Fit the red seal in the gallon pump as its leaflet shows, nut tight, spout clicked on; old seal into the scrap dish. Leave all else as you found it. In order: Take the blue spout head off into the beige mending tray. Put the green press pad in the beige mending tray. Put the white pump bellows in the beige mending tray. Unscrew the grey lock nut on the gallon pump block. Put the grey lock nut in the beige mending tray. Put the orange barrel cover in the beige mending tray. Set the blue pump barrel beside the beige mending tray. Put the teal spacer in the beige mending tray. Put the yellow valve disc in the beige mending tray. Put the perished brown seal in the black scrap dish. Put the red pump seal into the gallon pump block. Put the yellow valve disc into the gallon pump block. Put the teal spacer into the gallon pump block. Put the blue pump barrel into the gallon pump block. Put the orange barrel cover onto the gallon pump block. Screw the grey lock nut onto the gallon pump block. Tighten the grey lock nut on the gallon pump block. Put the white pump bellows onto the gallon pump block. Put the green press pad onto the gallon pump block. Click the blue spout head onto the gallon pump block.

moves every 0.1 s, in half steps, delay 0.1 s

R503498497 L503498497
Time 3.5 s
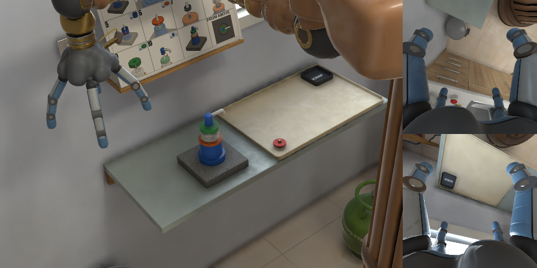C536 R577686656500600500402500479195t500390679i609500679m500609679r391500679e680621636 L429672512500600500598500521196t500610679i610500679m500390679r390500679e493621591

R499500490t500502501i497500501m500497501r503500501 L502498493
R492504482500502500500t500508503i489500504m500489504r511500504 L502498485500496500500e497484497
R478510463500504500500t500504500i496500500m500496500r504500500 L499498471500494500500e489478493
R464514440500506500500t500502499i498500499m500498499r502500499 L498496454500490500500
R455518424500508500500t500505498i496500498m500496498r504500498 L498498440500486500500
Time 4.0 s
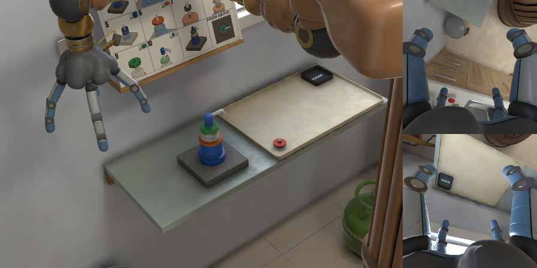C536 R572688648501600500402500482188t500396680i603500680m500603680r397500680e676622636 L429671507501600500597499525196t500610679i610500679m500390679r390500679e489618588

R451522417500508500500t500509499i492500499m500492499r509500499 L498500427501484502500
R450522415500508500500t500510499i490500499m500490499r510500499e449514499 L502498418501482502500
R450522415501508502500t500509500i490500499m500490499r510500499e444512496 L506498412500480500500e450496453
R447522418501508502500t500506500i489500500m500489500r511500500e439518494 L511498407500478500500e448492447
R445522423498508501500t500505500i489500500m500489500r511500500e432516492 L517496400498478501500e447496443
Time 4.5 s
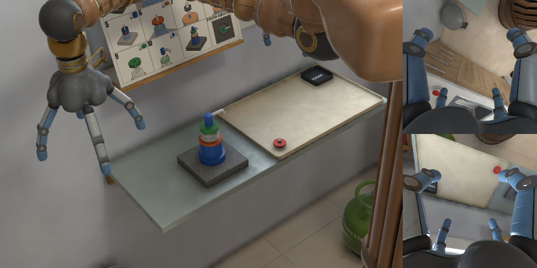C536 R558694625500600501400501490159t500410679i588500679m500588679r412500679e662626635 L429672484500600501590499543196t500610679i610500679m500390679r390500679e474617575

R441524426498508501500t500506500i488500500m500488500r512500500e427516489 L522500397498478501500e448502441
R438522427500508500500t500507500i489500500m500489500r511500500e424518486 L523500401498476501500e451500438
R432522431501508502500t500508500i488500500m500488500r512500500e419518481 L527498404500476500500e453498437
R428522439501508502500t500509500i489500500m500489500r511500500e418516478 L532496406500478500500e457500436
R426520444501508502500t500509500i488500500m500488500r512500500e414514472 L533496412498480501500e463502440
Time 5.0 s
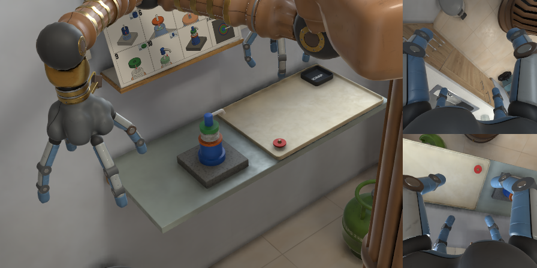C536 R539701606501600500400501499129t500421679i570500679m500570679r430500679e640630630 L436672457500600501579499562196t500610679i610500679m500390679r390500679e459615555

R423520447499508503500t500509500i489500500m500489500r511500500e412516467 L534498420498482501500e470502444
R421520449499510503500t500510500i488500500m500488500r512500500e413514462 L532498434498484501500
R421522449501510502500t500512500i489500500m500489500r511500500e414514458 L527500445499486498500
R419522450501508502500t500512500i488500500m500488500r512500500e412512452 L520498458499490498500
R419524450501508502500t500512500i489500500m500489500r511500500e414516447 L516498470498494501500
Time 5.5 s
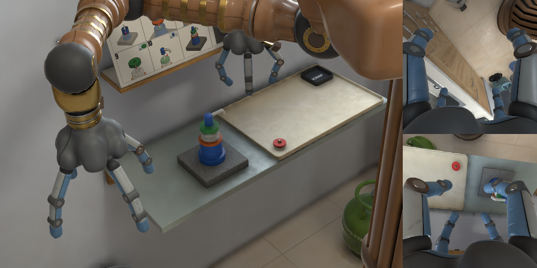C536 R516708591501600499400501508095t500439679i553500679m500553679r448500679e616633619 L443672440501600501569499572196t500610679i610500679m500390679r390500679e452614541

R420522452501508502500t500512500i488500500m500488500r512500500e417514442 L510496484
R418524452501508504500t500512500i494500500m500494500r506500500e418512438
R422524453501508504500t500512500i492500500m500492500r508500500e421512435
R429520453501508502500t500512500i494500500m500494500r506500500e427512433
R442514462501506504500t500512500i490500500m500490500r510500500e440508441
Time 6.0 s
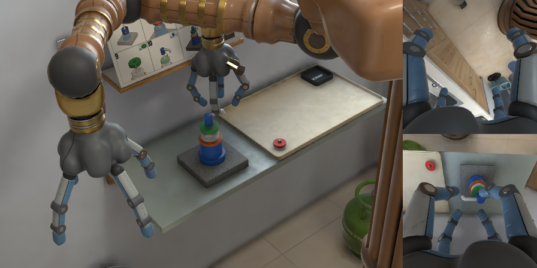C536 R494715578502600499401502516062t500458679i539500679m500539679r461500679e595636602 L444672438500600500568500573196t500610679i610500679m500390679r390500679e452615540

R463508474t500511500i494500500m500494500r506500500 L503498497
R482502489501502504500t500505500i494500500m500494500r506500500
R497500497t500503499i494500498m500494498r506500498
Rt500509496i485500494m500485494r515500494
Rt500501500i499500500m500499500r501500500
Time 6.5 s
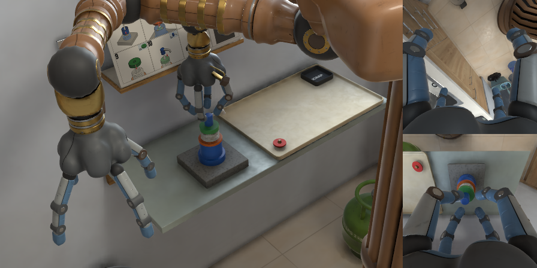C536 R488717574500600500402501518042t500469678i530500678m500530678r471500678e590637597 L444672438500600500568500573196t500610679i610500679m500390679r390500679e452614540

Rr496500502
hold
Ri503500501m500503501
R505496496 L505498496
hold
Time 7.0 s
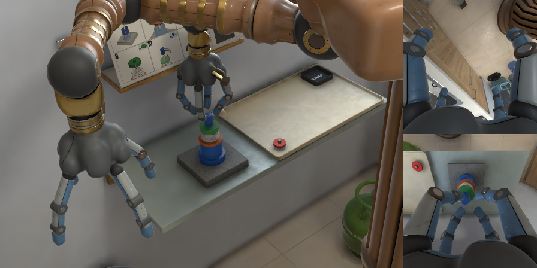C536 R488716574500600500402500518042t500469679i530500679m500530679r470500679e590637597 L444672438500600500568500573196t500610679i610500679m500390679r390500679e452614540

L505498496
hold
hold
R507502508
R512510517
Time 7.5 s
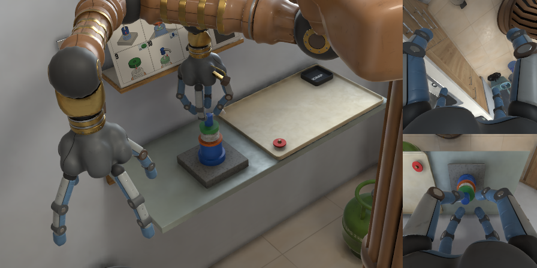C536 R488716574500600500402500517042t500469679i531500679m500531679r470500679e590637597 L444672437500600500568500573196t500610679i610500679m500390679r390500679e452614540

R512524517
R507534508
R505530503
R501518497t500502500i497500500m500497500r503500500
R501506497t500508500i492500500m500492500r508500500
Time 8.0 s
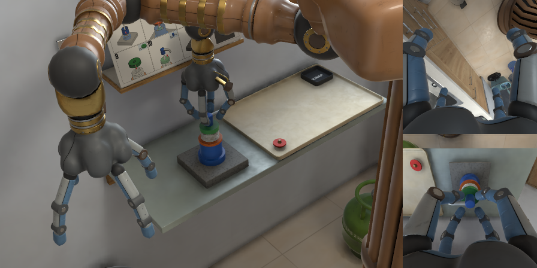C536 R489724578500600499402500518041t500470679i530500679m500530679r470500679e592641598 L444672437500600500568500573196t500610679i610500679m500390679r390500679e452614540

R503502497t500512500i488500500m500488500r512500500
R504500499t500502500i497500499m500497499r503500499
Rt500506497i490500495m500490495r510500495
Rt500511494i484500491m500484491r517500491
Rt500514493i480500489m500479489r521500489
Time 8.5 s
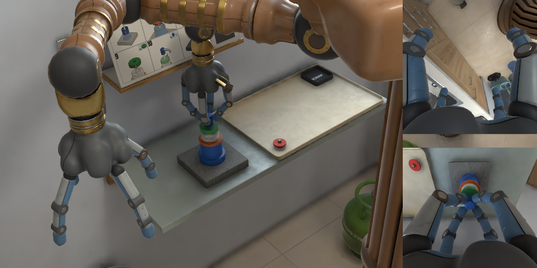C536 R489725578500600500402500518020t500480677i520500677m500520677r480500677e592642598 L444672437500600500568500573196t500610679i610500679m500390679r390500679e452614540

Rt500510495i484500492m500484492r517500492
R503490497i484500492m500484492r517500491
R503484497t500510495
R504476499t500511494i482500490m500482490r519500489
R504468499t500513493i480500488m500480488r521500488e491478497
R503462497
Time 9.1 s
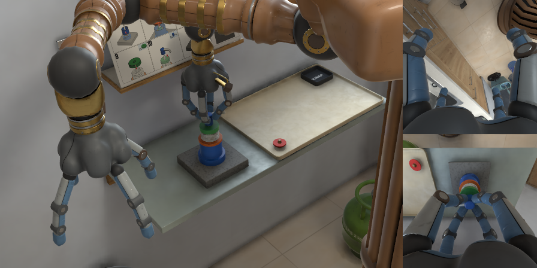C536 R489722578500600499402500518020t500480678i519500678m500519678r480500678e592639599 L444672438500600500568500573196t500610679i610500679m500390679r390500679e452614539

R504462499m500481489
R514462506
R528460514
R551486524
R573518532e555512548
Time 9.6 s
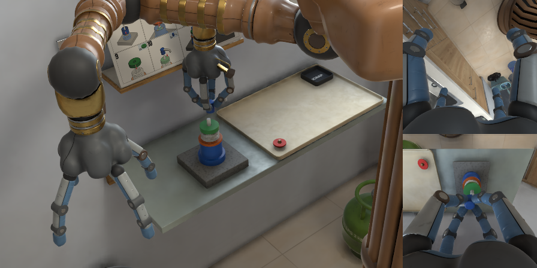C536 R492713579500600500402500518019t500480678i519500677m500519677r481500678e595635602 L444672437500600500568500573196t500610679i610500679m500390679r390500679e452614540

R585538536e564520549
R586544540e567526546
R583546539e567530540
R583546537499500498500e568530535
R585544538e569526533 L501498497
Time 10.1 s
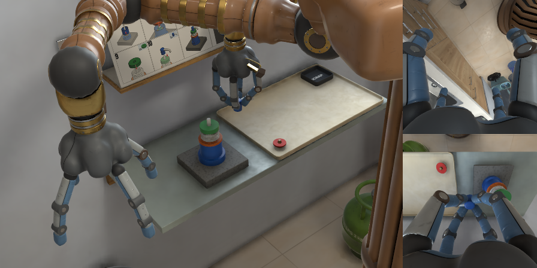C536 R516723591499600500402499517019t500480678i519499677m500519677r481500678e619642619 L444672437500600500568500573196t500610679i610500679m500390679r390500679e452614539

R587548538e573528532
R587548538e573526527
R587546538e574524523
R585544538e573522519
R583546539e572522515
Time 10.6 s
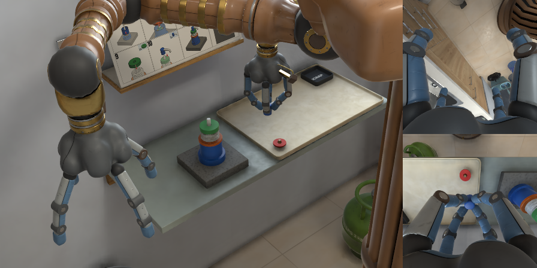C536 R539737603500600500402500517019t500480678i519499677m500519677r481500678e642649628 L444672437500600500568500573196t500610679i610500679m500390679r390500679e452615539

R581546540e571522511
R581546538e572520509
R583546537e571520505
R584546541e572518503
R579544538e567516500
